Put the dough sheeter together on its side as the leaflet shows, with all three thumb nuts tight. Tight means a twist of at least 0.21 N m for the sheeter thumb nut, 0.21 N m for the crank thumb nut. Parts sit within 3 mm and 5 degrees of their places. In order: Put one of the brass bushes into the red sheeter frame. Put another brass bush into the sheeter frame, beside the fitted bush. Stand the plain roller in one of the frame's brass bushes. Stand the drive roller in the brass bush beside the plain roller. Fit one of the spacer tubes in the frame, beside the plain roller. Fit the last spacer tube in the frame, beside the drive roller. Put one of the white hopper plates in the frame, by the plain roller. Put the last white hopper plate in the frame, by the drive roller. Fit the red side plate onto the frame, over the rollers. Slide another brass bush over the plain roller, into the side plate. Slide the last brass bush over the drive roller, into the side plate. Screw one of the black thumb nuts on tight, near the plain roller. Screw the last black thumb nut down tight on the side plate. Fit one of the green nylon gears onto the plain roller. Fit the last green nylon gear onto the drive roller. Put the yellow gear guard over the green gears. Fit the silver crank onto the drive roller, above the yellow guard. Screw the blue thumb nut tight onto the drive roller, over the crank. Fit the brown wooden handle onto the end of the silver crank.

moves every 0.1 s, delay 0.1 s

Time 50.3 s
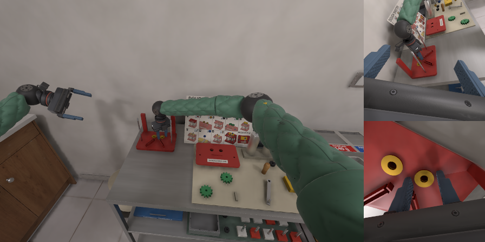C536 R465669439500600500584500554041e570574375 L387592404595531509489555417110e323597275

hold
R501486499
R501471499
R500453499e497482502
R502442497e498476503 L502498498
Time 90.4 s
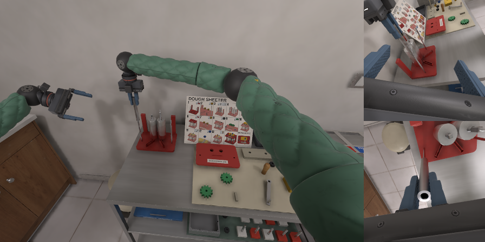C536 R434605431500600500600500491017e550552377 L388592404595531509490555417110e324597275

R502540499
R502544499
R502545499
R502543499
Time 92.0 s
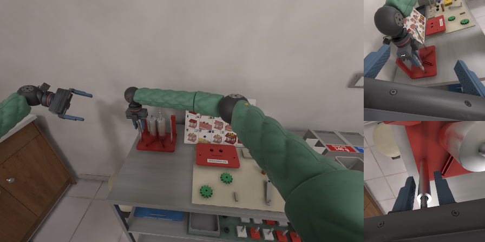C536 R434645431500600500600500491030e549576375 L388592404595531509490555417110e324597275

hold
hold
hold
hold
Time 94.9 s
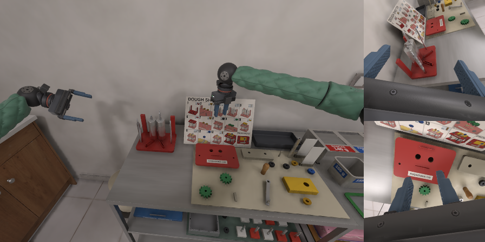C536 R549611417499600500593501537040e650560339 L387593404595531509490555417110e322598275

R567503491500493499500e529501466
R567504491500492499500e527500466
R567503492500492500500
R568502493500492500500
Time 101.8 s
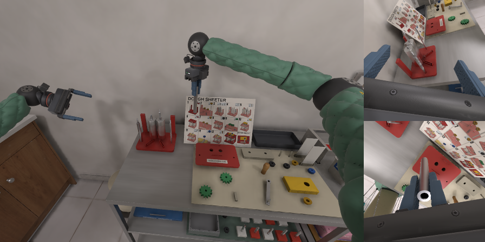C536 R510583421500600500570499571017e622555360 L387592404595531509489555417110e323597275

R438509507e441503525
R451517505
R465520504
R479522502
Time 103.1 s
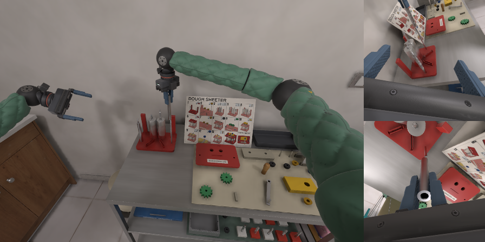C536 R480598426500600501570499571017e594560371 L387592404595531509490555417110e323597275

hold
R503499498
R504499498
R504499499
hold
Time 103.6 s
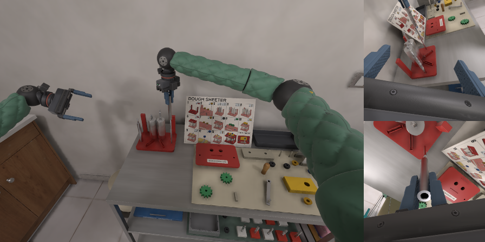C536 R481598425500600501570499571017e595560371 L387592404595531509490555417110e323597275

hold
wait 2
R501499501499500500500
R501500503
R501502503
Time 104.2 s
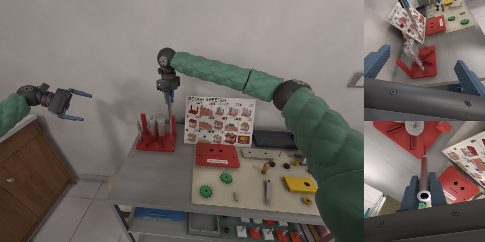C536 R481598426500600500570500571017e595560371 L387592404595531509489555417110e323597275

R501503501
R501504499
R501504498
R502504498
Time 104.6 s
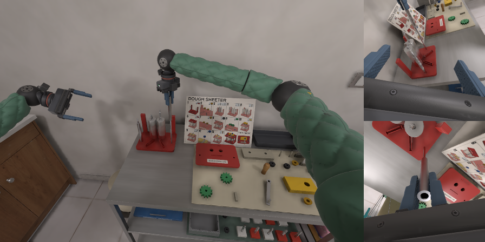C536 R480600427500600500570500571017e594561371 L387592404595531509489555417110e323597275

R502504499
R501504499
R501504499
hold
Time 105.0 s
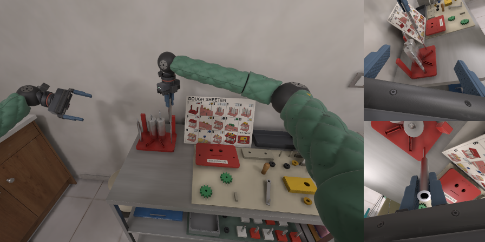C536 R480603427500600500570500571017e594563371 L387592404595531509489555417110e323597275

hold
hold
R501504499
R501515499
R501528499
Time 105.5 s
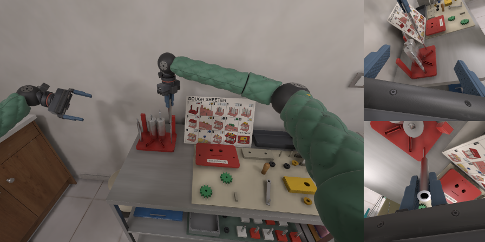C536 R480604427500600500570500571017e594563371 L387592404595531509489555417110e323597275

R501538499
R501543499
R501544499
R501544498
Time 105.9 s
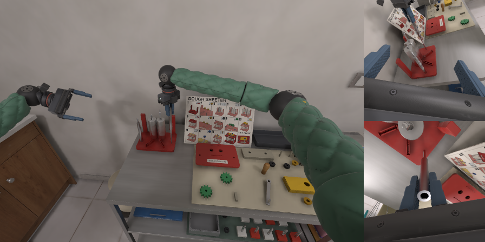C536 R480619427500600500570500571017e594571370 L387592404595531509489555417110e323597275

R501544499
R501540499
R501532499
R500523499
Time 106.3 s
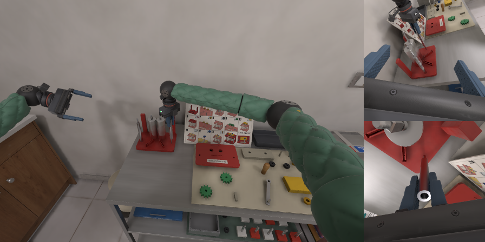C536 R480637427500600500570500571017e594581369 L387592404595531509489555417110e323597275

R500513499
R500508499
hold
R501500499
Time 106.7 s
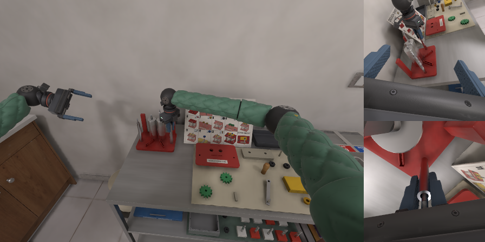C536 R480645427500600500570500571017e594584368 L387592404595531509489555417110e323597275

hold
hold
R500500499500500500515
R500500499500500500513
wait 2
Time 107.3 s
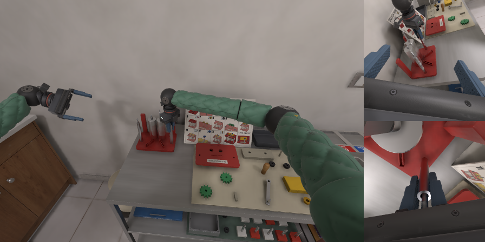C536 R480645427500600500570500571017e594585368 L387592404595531509489555417110e323598275

hold
R502497499
hold
hold
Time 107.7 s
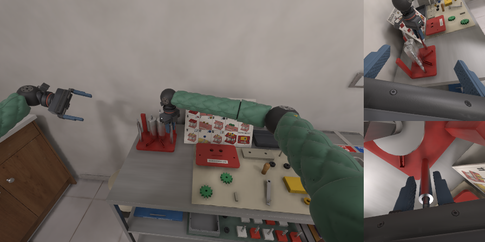C536 R480645426500600500570500571030e594585368 L387592404595531509490555417110e323597275

hold
hold
R500486499
R500472499
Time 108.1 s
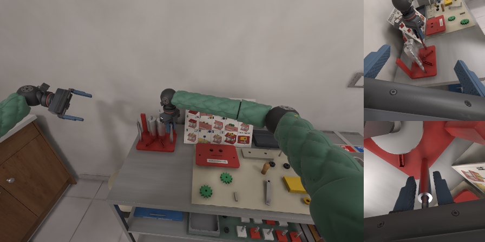C536 R480645427500600500570500571030e594585368 L387592404595531509490555417110e323597275

R501453499
R504444498e495477506
R511439499e502473504
R522443498499498500503
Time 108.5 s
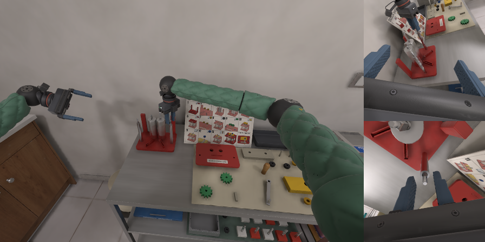C536 R481626426500600500570500571030e595578369 L387592404595531509490555417110e323597275

R539455495499496500500
R555463494500494500500
R566476492500494500495e548491481
R569486490500493500500e548495478
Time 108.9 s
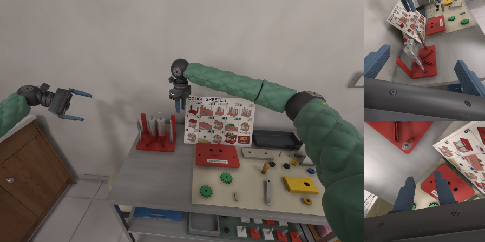C536 R498608425500600500566500576033e607569366 L388592404595531509490555417110e323597275

R569493489499493500500e548497475
R568498489499493500500e544500474
R570501491499493500500e544501471
R570502491500493500500e544500468
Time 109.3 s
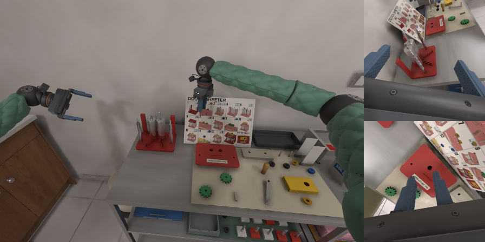C536 R526606421500600500558500582028e630566355 L387592404595531509490555417110e323598275

R567503490500493500500e540499468
R567503489500493500500
R566503489500493500500
R568504489500493499500
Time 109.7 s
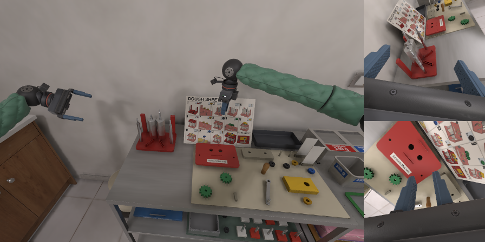C536 R553608418499600500549500587028e649565339 L387592404595531509489555417110e322598275

R569505490500493499500
R568505491499493500500e529495464
R567504490499493500500
R567504490500493500500
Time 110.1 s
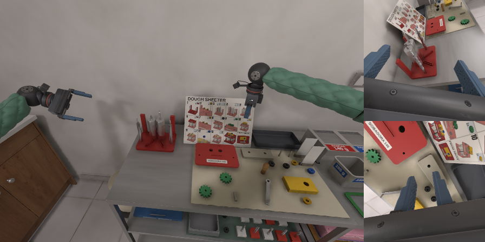C536 R581610414499600499540501592028e665564321 L387592405595531509489555417110e322598276

R568505489500493499500
R567505489500493499500
R567504491500493500500
R567504492500493500500
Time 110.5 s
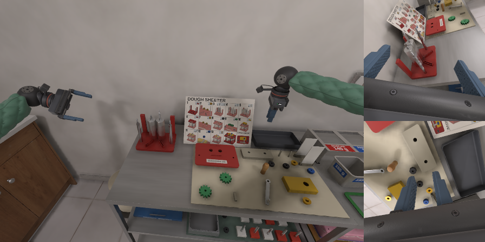C536 R610613410500600499530501595028e675561304 L387592405595531509489555417110e322598276

R567505491501493500500
R564506489501493499500
R566510489500494499500
R565514489500494500500
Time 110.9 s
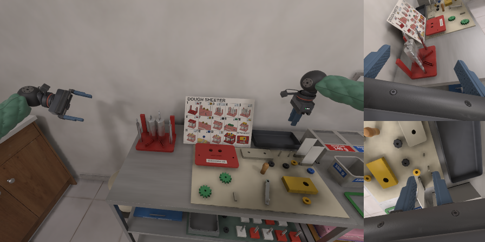C536 R637616407500600500520500598028e682558289 L387593405595531509489555417110e322598276

R563522489500494500500
R557529490500494499500
R543536493500495499500
R531538494501496500500
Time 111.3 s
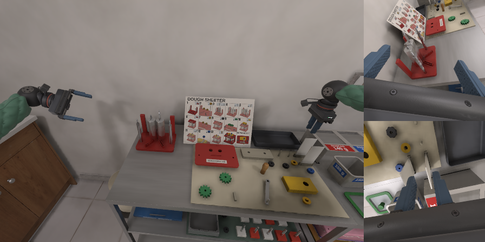C536 R662627404500600499512501599028e685556280 L386593405595531509489555417110e322598276

R516532496501498500500
R505521498
R499513499
R498507500
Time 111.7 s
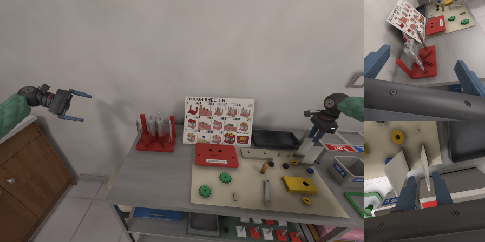C536 R669640403500600500509500600028e685557279 L386593405595531509489555417110e322598276

R498503500
R499501500
hold
hold
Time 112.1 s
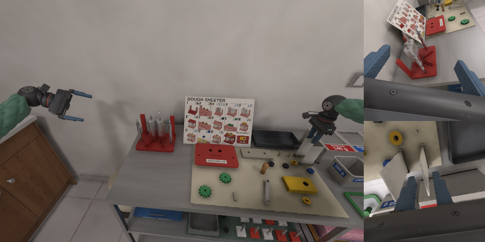C536 R668642403500600500509500600028e685558280 L386593405595531509489555417110e322598276

hold
hold
R499498498
R498498498
R497497498
R497497499
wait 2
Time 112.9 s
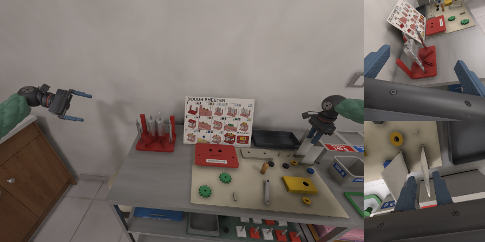C536 R668642403500600500510500600028e685558280 L386593405595531509489555417110e322598276

hold
R499501499
R500506500
R500507500500500499500
R500504500
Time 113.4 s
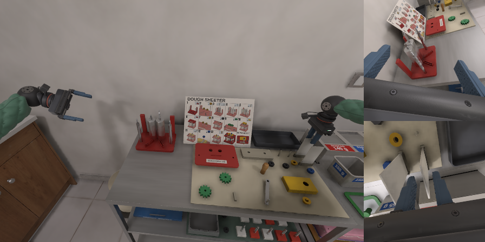C536 R668643404500600500509500600028e685558281 L386593405595531509489555417110e322598276

R499500499501500500472
hold
hold
hold
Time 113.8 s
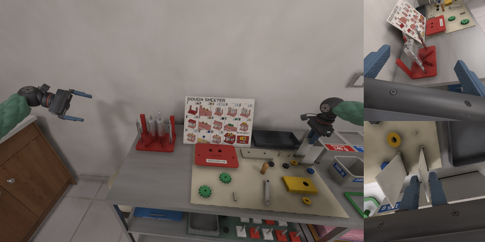C536 R668645404500600500509500600007e685558281 L386593405595531509489555417110e322598276

hold
hold
R500486500
R498472500500501499500
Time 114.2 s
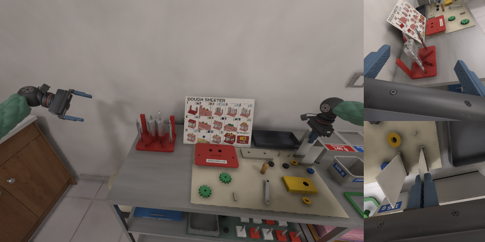C536 R668645404500600500509500600002e685558281 L386593405595531509489555417110e322598276

R490458499500503499500
R478450499500506500500
R464449501500509500500
R452455503500512500500
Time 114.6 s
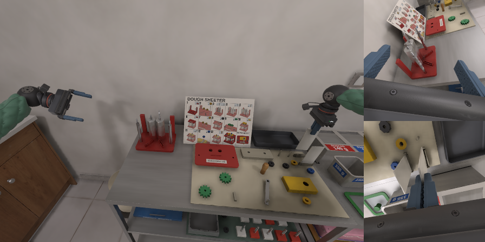C536 R662627404500600500516500599002e685556279 L386592405595531509489555417110e322598276

R443464505500515500500
R438471506500517500500
R436479506499518500500
R433482506500519501500
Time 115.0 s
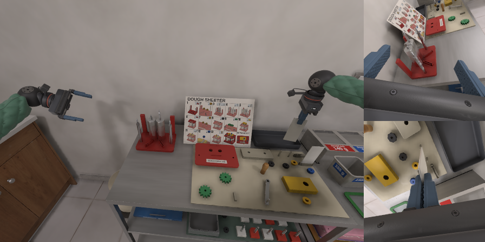C536 R639614407501600500537499593002e683558286 L386593405595531509489555417110e322598276

R433486506500518501500
R434488505500518500500e481512542
R433488505500518500500e478510545
R432487506500519500500e475510547
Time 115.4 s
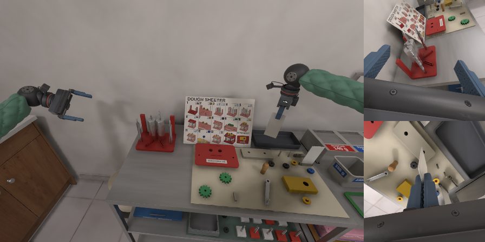C536 R611609409501600500560499580002e678562299 L386592405595531509489555417110e322598276

R433487507500519500500e472512548
R434487508500518500500e469511549
R432487507500518501500e466511549
R430487506500518501500e461511551
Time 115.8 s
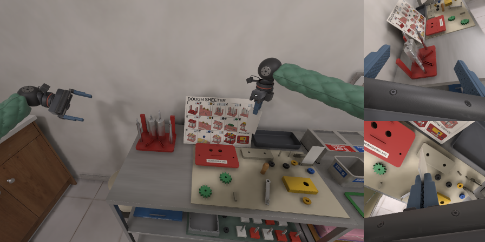C536 R584604413501600500579499561002e668565316 L387592405595531509489555417110e322598276

R431487505501519500500e459507550
R435487504500518500500
R433487504500518500500
R432487505500519500500
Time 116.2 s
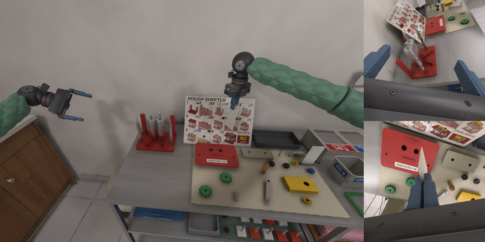C536 R556599415501600499593500538002e654567334 L387592405595531509489555417110e322598276

R435489505501519500500
R436488504501518501500e449500540
R436488505500518501500e449486538
R435488506500518500500e447483536
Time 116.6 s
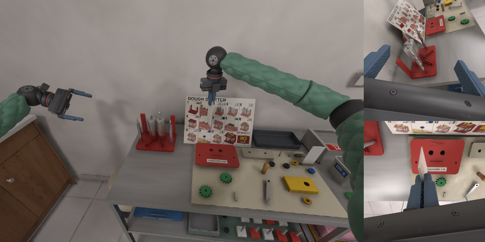C536 R528595417501600500599499512002e636568350 L387592404595531509489555417110e323597275

R436488505501518500500e443491534
R434488504501519500500e439497532
R433489505501519501500e438484530
R435489506501518501500e439478526
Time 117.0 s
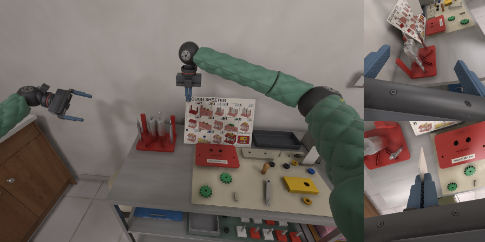C536 R501591420501600499599499485002e614563363 L387593404595531509489555417110e323598275

R436491505501518501500e437484523
R437495504500518501500e435494520
R439501505500518500500
R439508507501518500500
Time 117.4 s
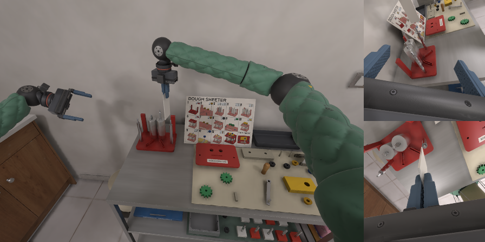C536 R474588423501600499591499459002e592555372 L387592404595531509489555417110e323597275

R443520507501517501500
R449533505501515501500
R466544503501510501500e459524503
R482550501501505500500e475525500
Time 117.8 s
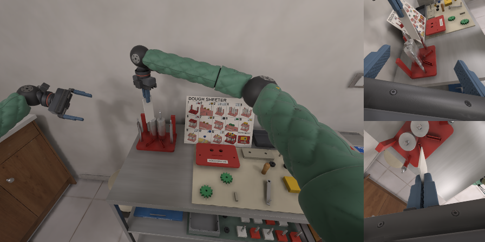C536 R451598425501600499580499439002e569559376 L388592404595531509490555417110e324597275

R496556501500502501500e485530499
R501557501500501501500e489531498
R503551501
R502539499
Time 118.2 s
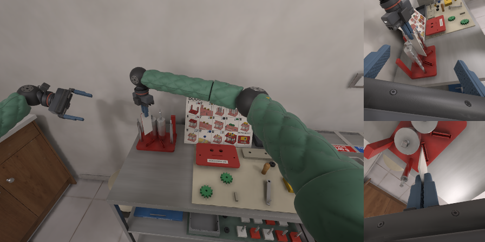C536 R448622426501600499577499437002e565569376 L388592404595531509489555417110e324597275

R502528498
R501522498
R501513499
R502507499
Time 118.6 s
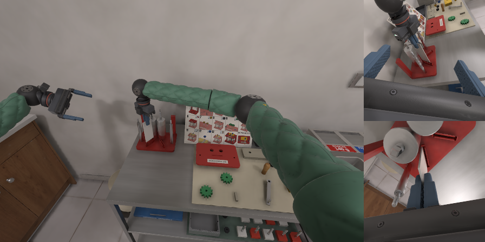C536 R448634426501600499577499437002e565576375 L388592404595531509490555417110e324597275

R502503499
hold
R501499499
hold
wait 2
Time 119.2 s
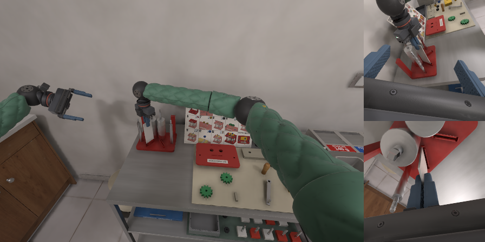C536 R448636426501600500577499437002e565578375 L388592404595531509490555417110e324597275

hold
R503499499
R504499499
hold
hold
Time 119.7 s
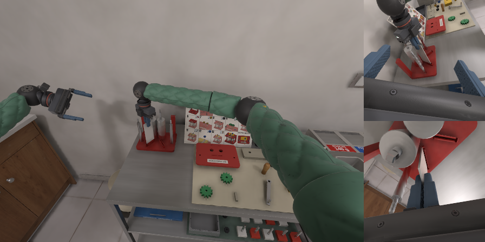C536 R448636426501600499577499437002e565578374 L388592404595531509490555417110e324597275

hold
R500499498
R500499496
R499500494501500500500
R500501495
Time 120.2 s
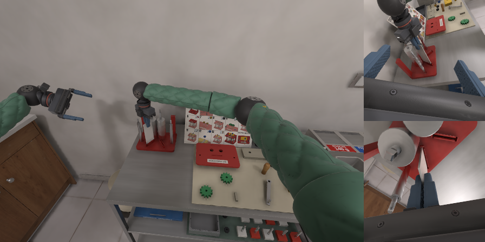C536 R448636425501600500578499437002e565578374 L388592404595531509490555417110e324597275

R501502497
R501503499
R501504500
R501505499
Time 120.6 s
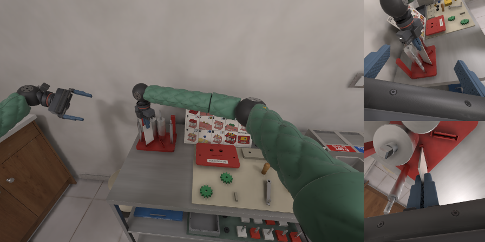C536 R448638425501600500578500437002e565579374 L388592404595531509490555417110e324597275

R502504499
R501503499
R501503499
R501503499
